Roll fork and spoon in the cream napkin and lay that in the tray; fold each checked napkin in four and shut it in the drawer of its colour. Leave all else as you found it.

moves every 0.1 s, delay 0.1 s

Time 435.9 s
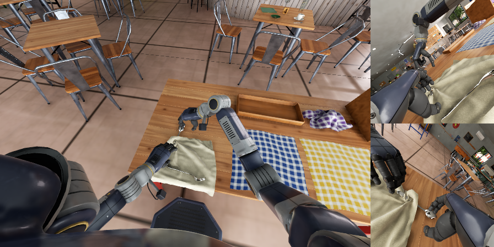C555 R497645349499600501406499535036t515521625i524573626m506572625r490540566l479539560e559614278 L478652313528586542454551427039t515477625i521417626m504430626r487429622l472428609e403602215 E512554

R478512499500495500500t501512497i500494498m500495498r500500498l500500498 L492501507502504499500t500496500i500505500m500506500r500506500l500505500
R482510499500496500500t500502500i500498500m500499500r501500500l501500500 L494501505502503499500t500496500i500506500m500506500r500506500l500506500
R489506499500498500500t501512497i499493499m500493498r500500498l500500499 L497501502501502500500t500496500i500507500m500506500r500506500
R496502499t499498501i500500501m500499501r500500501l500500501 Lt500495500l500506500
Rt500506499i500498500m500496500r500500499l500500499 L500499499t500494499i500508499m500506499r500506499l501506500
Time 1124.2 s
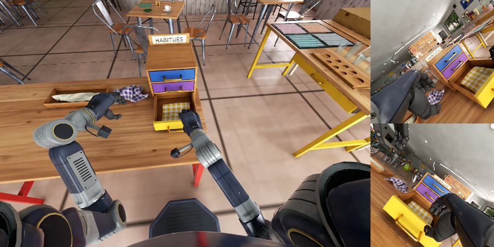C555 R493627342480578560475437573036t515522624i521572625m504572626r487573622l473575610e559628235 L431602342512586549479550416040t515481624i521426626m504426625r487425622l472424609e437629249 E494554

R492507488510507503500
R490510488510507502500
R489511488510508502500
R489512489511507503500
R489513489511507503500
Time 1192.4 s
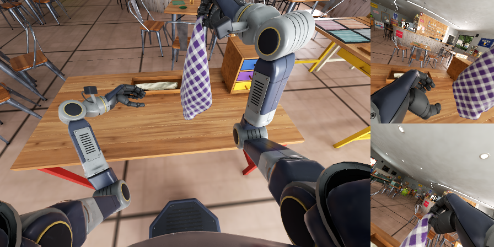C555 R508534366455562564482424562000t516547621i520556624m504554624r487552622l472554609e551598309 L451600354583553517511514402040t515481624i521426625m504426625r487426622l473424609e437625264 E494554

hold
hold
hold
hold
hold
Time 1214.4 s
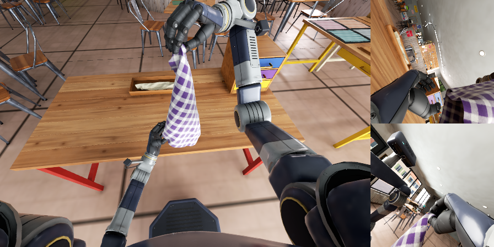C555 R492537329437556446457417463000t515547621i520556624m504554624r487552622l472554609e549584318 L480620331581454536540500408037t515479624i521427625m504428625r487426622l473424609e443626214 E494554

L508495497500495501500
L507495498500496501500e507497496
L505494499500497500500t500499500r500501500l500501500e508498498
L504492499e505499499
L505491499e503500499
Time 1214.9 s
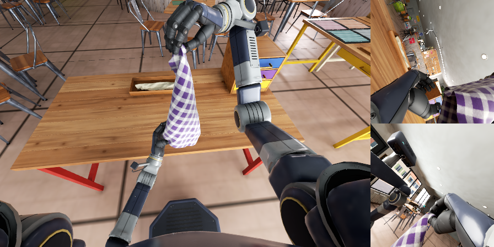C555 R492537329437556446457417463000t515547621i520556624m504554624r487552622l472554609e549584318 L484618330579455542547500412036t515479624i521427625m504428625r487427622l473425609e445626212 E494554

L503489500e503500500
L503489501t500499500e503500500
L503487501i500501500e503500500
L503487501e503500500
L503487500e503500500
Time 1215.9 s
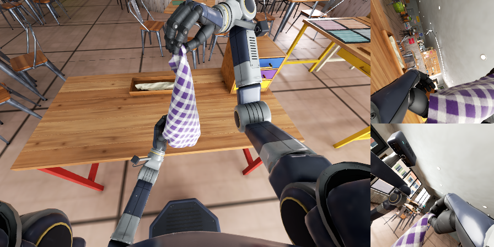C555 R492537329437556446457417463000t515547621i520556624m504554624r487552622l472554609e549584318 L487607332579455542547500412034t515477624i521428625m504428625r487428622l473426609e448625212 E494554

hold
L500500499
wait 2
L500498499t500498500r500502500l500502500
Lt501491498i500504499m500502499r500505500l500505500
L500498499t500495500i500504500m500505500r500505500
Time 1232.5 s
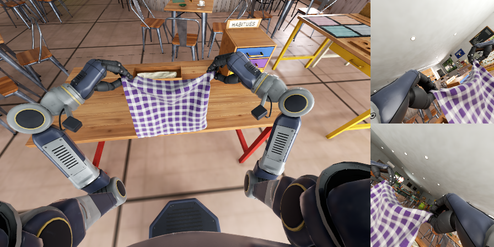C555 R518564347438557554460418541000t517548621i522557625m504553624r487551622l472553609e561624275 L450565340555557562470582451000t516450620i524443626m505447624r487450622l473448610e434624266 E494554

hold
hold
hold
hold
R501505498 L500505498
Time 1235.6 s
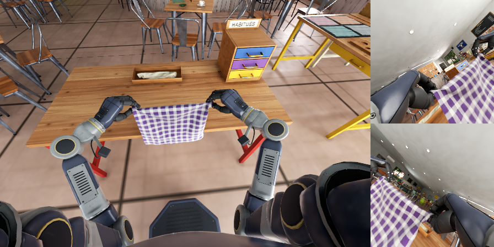C555 R522597346442561554459421546000t517548621i522557625m504553624r487551622l472553609e549630248 L448597339545561565470579447000t516450620i524443626m505447624r487450622l473448610e445630238 E494554

hold
hold
hold
hold
B501500500
B508500500
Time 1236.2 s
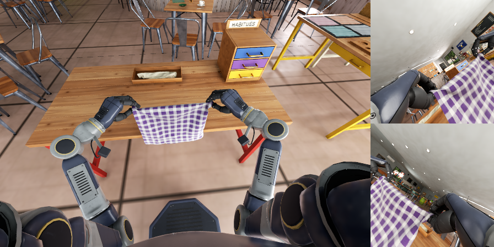C555 R522597346442561554459421546000t517548621i522557625m504553624r487551622l472553609e549630248 L448597339545561565470579447000t516450620i524443626m505447624r487450622l473448610e445630238 E494554

R500500499 L500500499 B521500500
B535500500
B544500499
B545500499
B540501500
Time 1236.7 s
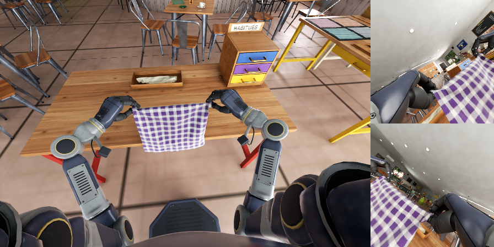C555 R522597346442561554459421546000t517548621i522557625m504553624r487551622l472553609e549630247 L448597339545561565470579447000t516450620i524443626m505447624r487450622l473448610e445630237 E494554

B530501500
B515500500
hold
hold
hold
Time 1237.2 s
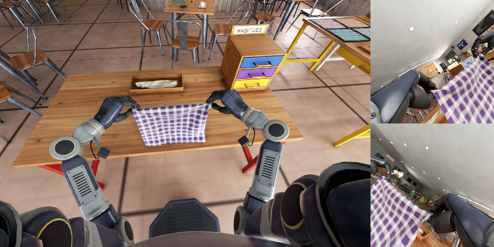C555 R522597345442561554459421546000t517548621i522557625m504553624r487551622l472553609e548630247 L448597338545561565469579447000t516450620i524443626m505447624r487450622l473448610e445630238 E494554

hold
hold
hold
hold
hold
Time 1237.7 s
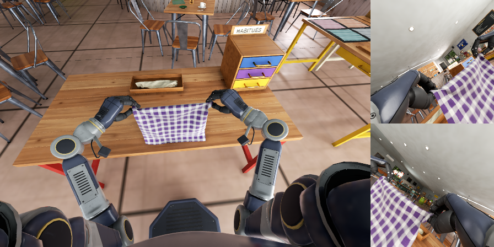C555 R522597346442561554459421546000t517548621i522557625m504553624r487551622l472553609e549630247 L448597339545561565469579447000t516450620i524443626m505447624r487450622l473448610e445630238 E494554

hold
hold
hold
hold
hold
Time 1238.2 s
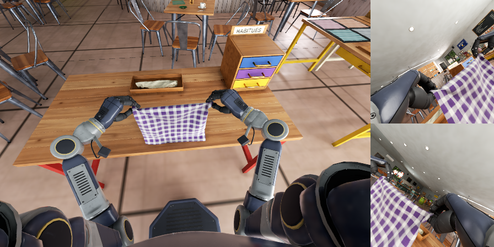C555 R522597346442561554459421546000t517548621i522557625m504553624r487551622l472553609e549630247 L448597339545561565470579447000t516450620i524443626m505447624r487450622l473448610e445630238 E494554

hold
hold
hold
hold
hold
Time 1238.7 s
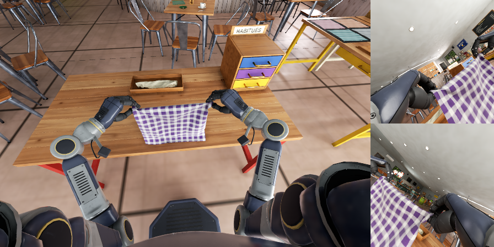C555 R522597346442561554459421546000t517548621i522557625m504553624r487551622l472553609e549630248 L448597339545561565470579447000t516450620i524443626m505447624r487450622l473448610e445630238 E494554

R500503504 L500503504
R499508510 L499507510
R499511515499500499500 L499510514499500501500
R499512518 L499511517
R499512519 L498512518
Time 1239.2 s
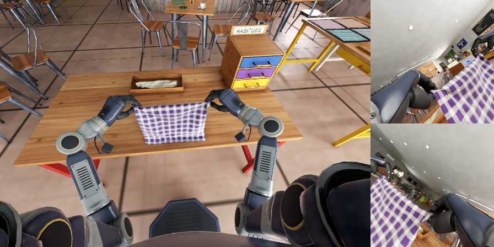C555 R521602352443562553458422547000t517548621i522557625m504553624r487551622l472553609e551630251 L447601345545562564469578446000t516450620i524443626m505447624r487450622l473448610e443630241 E494554

R499513519499500500500 L498513518
R499514520499500499500 L498513519499500501500
R499515520 L498514519
R498515519499500499500 L498515519499500501500
R498515518 L498515518
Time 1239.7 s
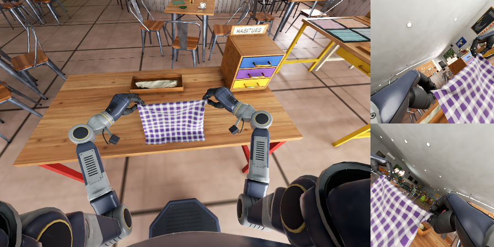C555 R520610364443564552457423548000t518548621i522557625m504553624r487551622l472553609e553629258 L446609356544564563468577445000t516450620i524443626m505447624r487450622l473448610e441629248 E494554

R499515517499500499500 L498515516499500501500
R499516516 L498516515
R498516516499500499500t501519490 L498516516499499501500
R498518516499500498500 L498517516498499501500
R499518517499501498500 L498518516498500501500
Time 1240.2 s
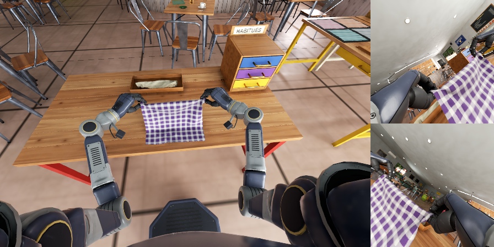C555 R519619373444566550455425549000t518548621i522557625m504553624r487551622l472553609e555628264 L445619365543566562467575443000t516450620i524443626m505447624r487450622l473448610e440628253 E494554

R499519516499501499500 L497518515498500501500
R498518515499500499500 L498518515
R499518513499500498500 L498518514499500502500
R499516513499500499500 L498517514499500502500
R499516513498500499500 L499516513498499501500
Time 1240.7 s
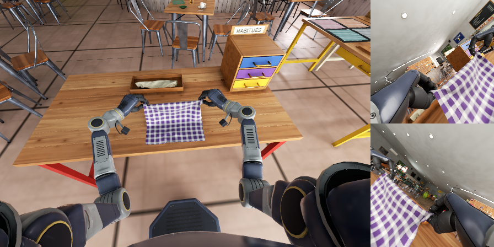C555 R518630382446568549454427551000t518548621i522557625m504553624r487551622l472553609e556626270 L444629374542569559465573441000t516450620i524443626m505447624r487450622l473448610e438626259 E494554

R500516512498501498500 L499516512498499501500
R500516511 L499516511498500501500
R499516511499500499500 L498515511499500501500
R498515511499500499500 L498516511499500501500
R499515510498500498500 L498515510498500501500
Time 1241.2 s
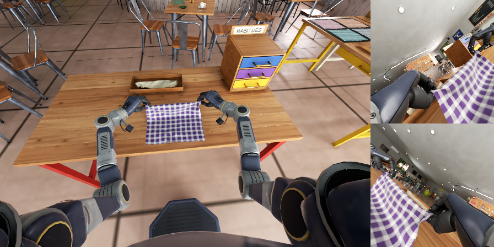C555 R517639389447571547452430553000t518548621i522557625m504553624r487551622l472553609e557624276 L443639381541571557465570438000t516450620i524443626m505447624r487450622l473448610e437624265 E494554

R499513509 L499513509
R499510507499501499500 L499511507499500502500
R500508505 L499508505
R500504502500500499500
hold
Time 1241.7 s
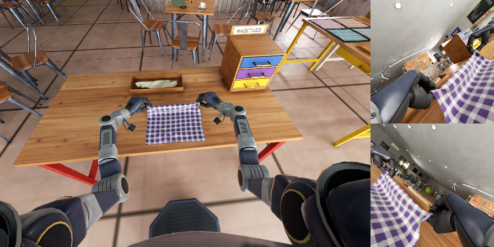C555 R517645392449573546451432554000t518548621i522557625m504553624r487551622l472553609e556622280 L443644384540573556463568437000t516450620i524443626m505447624r487450622l473448610e436622269 E494554

hold
hold
R500503502 L499503502499500500500
R500506506499500499500 L499507506
R499510509498500499500 L499510509498500501500
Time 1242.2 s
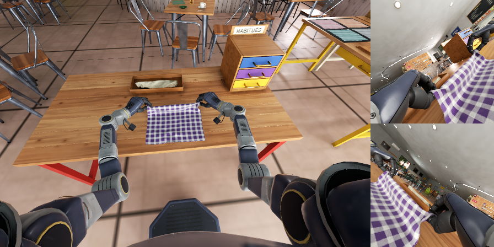C555 R517646394449574545450432555000t518548621i522557625m504553624r487551622l472553609e556621282 L443646386540573555463568436000t516450620i524443626m505447624r487450622l473448610e436621271 E494554

R499512510498500498500 L499512510498500502500
R499512510 L499511510498500501500
R499510509499500499500 L499510509498499501500
R500508507499500499500 L499508507
R501505504499501499500 L500505504
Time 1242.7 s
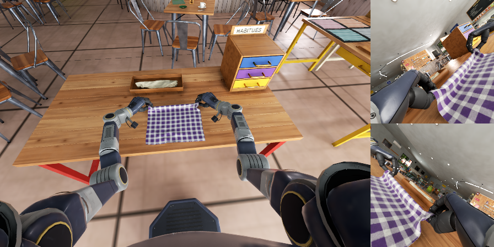C555 R516653399451576543449435556000t518548621i522557625m504553624r487551622l472553609e556617289 L442652391538576553462565434000t516450620i524443626m505447624r487450622l473448610e434618277 E494554

Rt500512495i498488496m500497499r500502500l500502500 L500501501t501489495i496512495m500503499r500498500l500498500
R500500499t498498501i498496499m500502500r500506500l500506500 L499499499t500504501i497504498m499498500r500494500l500495500
Rt497488503i499501500m500506501r500508500l500507500 Lt499514504i498499500m499494502r500492500l498491500
Rt498486504i499501500m500506501l500506500 Lt500516504i499499499r500493500l499493500
R501499499t498487503m500505501r500504500l500504500 Lt500514503m500496501l500495500
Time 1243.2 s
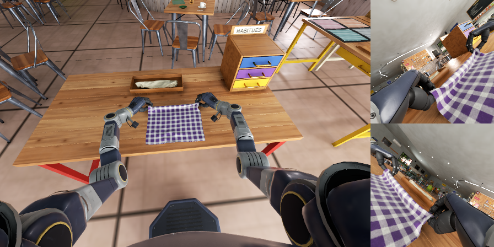C555 R516653400452576543449436557004t515539623i521558625m504558625r487558622l473560609e555617290 L442653392538576553462565434004t515461624i521443625m504442625r487442622l471440609e434617278 E494554

Rt500494501m500502500 Lt500506501
R500499499t500499500 Lt500501500
Rt500498500i500504500m500503500r500503500l500504500 Lt500503500i500495501m500496500r500496500l500496500
Rt500497500i500505500m500504500r500505500l500505500 L500499499r500495500l500496500
R501498499r500504500l500504500 L499499499m500496500l500496500
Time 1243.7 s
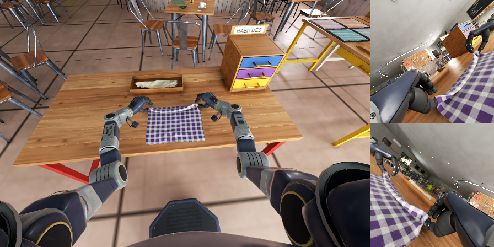C555 R517653400452576543449436557015t515532625i521562625m504562625r487562622l473565609e556617290 L442653392538576553462565434016t515469625i521438626m504438626r487438622l472435610e434617278 E494554

Rt500493500i500507500m500506500r500507500l500506500 L498498499t500506500i500494500m500494500r500494500l500494500
R502498498t500497500i500503500m500503500r500503500l500503500 L498497498t500503500i500497500m500497500r500497500l500497500
R505498498t500495500i500505500m500505500r500505500l500505500 L496497498t500505500i500495500m500495500r500495500l500495500
R508498498 L493499497t500502500m500498500
R512498498t500497500i500503500m500503500 L489499495t500503500i500497500m500497500r500497500
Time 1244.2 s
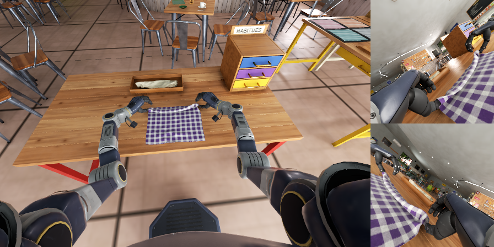C555 R519653400452576543449436557027t515526625i521568625m504568625r487569622l473571609e556617290 L440652391538576553462565434028t515474625i521432626m504432626r487431622l472429610e433617278 E494554

R515498497t500497500i500502500m500502500r500502500l500502500 L486498494t500502500i500498500m500498500r500498500l500498500
R517498496 L484498492t500502500
R518498495i500502500m500502500r500502500l500502500 L484497492t500502500i500498500m500498500r500498500l500498500
R515497494i500501500 L486498491r500499500
R512496494t501498500i500501500 L488497492t500502500r500499500l500498500
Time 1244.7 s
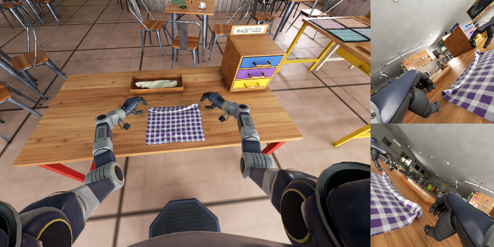C555 R527652398452576543449436557033t514523625i521571625m504571625r487572622l473574609e559617288 L432652388538576553462565434033t515477624i521429626m504429626r487428622l472427610e431617276 E494554

R509494492500501499500i500501500r500501500l500501500e507503493 L492494491499499501500
R508490491500502498500i500502500m500501500r500501500l500501500 L494489490499498502500t500502500i500499500m500499500r500498500
R507485489499504498500t500499500l500501500 L496485488499496503500
R506481488499505497500t500499500m500502500r500502500l500502500 L497481487499495503500i500498500m500498500l501499500
R505479487499506496500 L499479487499494503500t500501500
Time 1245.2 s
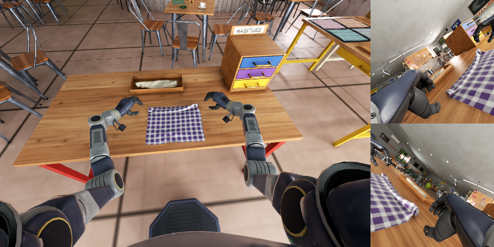C555 R532646393457579545450438560037t515521625i521573625m504573625r487573622l473575609e561621280 L428646382532578553463562430037t515479624i521428626m504427626r487426622l472425610e432622269 E494554

R504479487499506496500t500498500i500501500m500502500 L499480487498494503500t500502500i500498500m500498500r500499500l500498500
R503482490499506497500 L499483489498495503500
R502486492500504498500 L499486492499496502500
R501492495500502499500 L500493495500498501500
hold
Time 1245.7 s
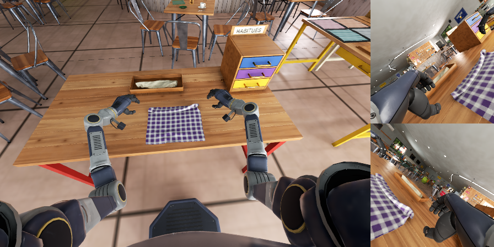C555 R534638389465581547452441566040t515519625i521574626m504575625r487574622l473576609e561624274 L427638378524581554467559426040t514481624i521426626m504425626r487425622l472423610e435625263 E494554

hold
L500499500
R499499498t500498500i500502500m500501500r500502500l500502500 L501499498500499500500t501502500i500498500m500498500r500498500l500498500
R498501491499501499500 L503501491498498501500
R496503483498503498500t500497500i500503500m500502500r500503500l500503500 L507502484497497501500t500503500i500497500m500497500r500497500l500497500
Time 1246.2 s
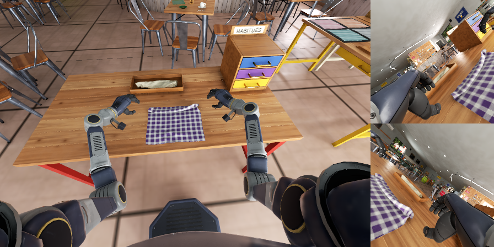C555 R533639388466582547452442566042t515518625i521575626m504575625r487576622l473578609e560625272 L428639376523582553468558425043t515482624i521424626m504424626r487424622l472422610e435625261 E494554

R494504476496504498500 L509502479496497501500r500497500
R493504472495504498500t500497500i500502500m500503500r500503500l500503500 L511504475495496501500t500503500i500497500m500497500r500497500l500497500
R492505469495505498500t500498500 L512505471494495502500t500503500r500497500l500497500
R491506467495506497500t500497500i500503500m500503500r500503500l500503500 L513505468493494502500t500503500i500497500m500497500r500497500l500497500
R490506465494506497500t500498500i500502500 L514505467493494502500t500503500i500497500m500497500r500497500l500497500
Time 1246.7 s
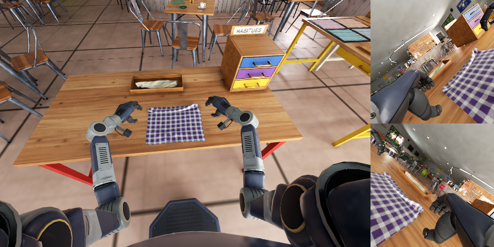C555 R530642373474587543457450575048t515515625i521578626m504579625r487579622l473581609e554629258 L434641362516587546473549417050t515486624i521421626m504420626r487420622l472418610e441629248 E494554

R490506463493506497500t500497500i500503500m500503500r500502500l500502500 L514506466493494502500t500503500i500497500r500497500l501497500
R491507463493506497500t500498500 L515507466492494502500t500503500i500497500m500497500r500497500l501497500
R491508464494506497500t500497500i500503500m500503500r500502500l500502500 L515507466492494502500t500503500i500497500m500497500r500497500l500497500
R491508464494506497500 L514508467493495502500t500503500i500497500m500497500r500497500
R491507465494505497500t500497500i500503500m500502500r500503500l500503500 L513508469493495502500t500504500i500497500m500497500r500497500l500498500
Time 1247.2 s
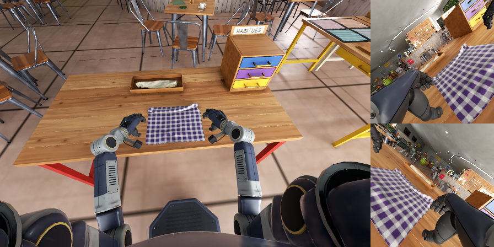C555 R525646353483592534464462585056t515511625i521582626m504583625r487582622l473585609e547629240 L441645344508593535482536409059t515490624i521416626m504416626r487415622l472412610e446630231 E494554

R492507468494505497500 L512508472493495501500i500497500m500497500r500497500l500498499
R493508472495504497500t500497500i500503500m501503500r500503500 L512508474494495501500t500504500i500496500m500496500r500497500l500497499
R494508476496504498500l500502500 L510509478495496501500r500497500
R495508480496503498500t500497500i500503500m500503500r500503500l500500501 L508509482496497501500t500504500i500496500m500496500r500496500l500495498
R497509486497502498500l500500501 L505509487497498501500
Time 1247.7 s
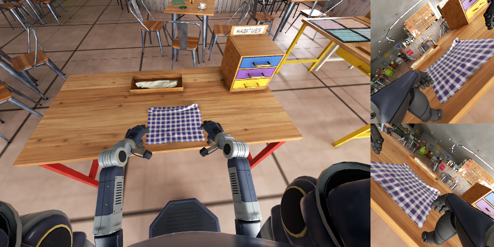C555 R522650338490596527469471591063t515508625i521586626m504586625r487586622l473588609e543626227 L447650331503597526489526404069t515495625i521411626m504411626r487410622l473411609e447627219 E494554

R498510491i500501500l500501500 L504510492498499501500
R499511495 L502511496
R500512498 L500512498
R500514499 L499514499
R500515499 L500515499
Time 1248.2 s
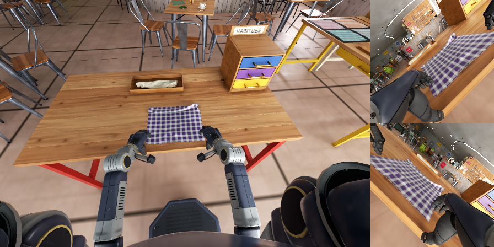C555 R522657336491596526470473591065t514506625i521587626m504587625r487587622l473589609e542625223 L448657329502597524490524404073t515497625i521409626m504409626r487409622l473411609e447627216 E494554

R500513499e496500498 L500513499
R500512499 L500512499
R501509499500501500500 L500509499
R500506499 L500506499
R500506499499500500500
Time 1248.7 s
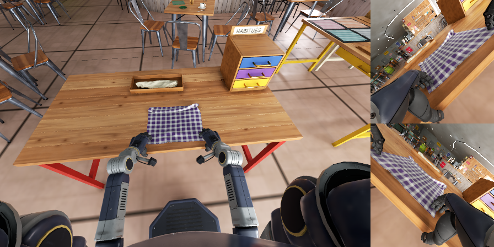C555 R522662337491596527470471591066t515506625i521587626m504587625r487587622l473589609e541625223 L447662330502597525490525404073t515497625i521409626m504409625r487409622l473411609e448626215 E494554

Rt500503500i500497500m500496501r500497500l500498500 Lt500497500i500502500m500504500r500504500l499500500
R500505499499500500500t501507500m500498501r500495500l500495500 L501505499500500500500i500503500
R500505497501500501500t500502500m500497501r500497500l500499500 L501505497501500499500t500496500m500505500r500504500l499503500
R500506494503500502500t500504500i500495500m500495501r500496500l499497500 L502505493504500499500t500496500i500503500m500505501r500504500l499501499
R499506492505499502500t500504500m500495500r500495500l500496500 L502506491506500499500t500496500i500508500m501510501r500505500l499500499
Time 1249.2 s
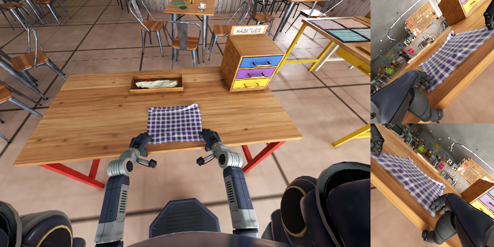C555 R522662336490594532471467590061t515511625i521585625m504588625r487583622l473586609e541624220 L448662329503595530490531405068t515493625i521410626m503409625r487413622l473416611e448625212 E494554

R499505491506499502500t500504500i500495500m500499500l500496500 L502505490507500499500t500496500i500510500m501511500l499498498
R499505492506500503500t500504500i500495500r500495500l500497500 L502505490508500499500t500492500i500511500m501500500r500505500l499501498
R500504492508500503500t500504500m500501500r500496500l500496500 L503505491509500499500t500496500i500500499m500500499r500502500l500500498
R500504492509500503500i500491500r500494500 L502505491510500499500t501488499i500504500m500503500r500503500l500502499
R500503494508500503500t500504500i500489500l500497500 L502504492509501499500t500497500i500499500m500509500r500505500l500505500
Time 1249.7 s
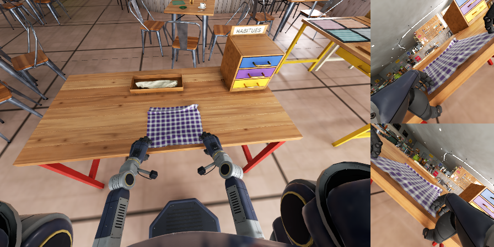C555 R521663333485588545473452583052t515517625i521581626m504587625r487575622l473579609e547620212 L449663325504588547491547412055t515485624i521417625m504414625r487419622l473417609e444621202 E494554

R501502495506500502500t500504500i500495500l500497500e525496496 L500502495507500499500t500497500m500512500l500506500
R501503495505500501500t500504500i500494500l500497500 L500502496506500499500i500501500m500508500r500502500l500502500
R501504495505500501500t500502499i500497499m500498500r500503500l499500500 L500502496506500499500t500489498i500507499m500501499l500499500
R501504495505500501500t500501500r500497500l500499500 L501503495506500499500t500497500i500506500m500501500r500506500l500506500
R501505495505500502500t500504500i500497500m500489500l500496500 L501502495506500499500t500497500i500512500r500506500l500506500
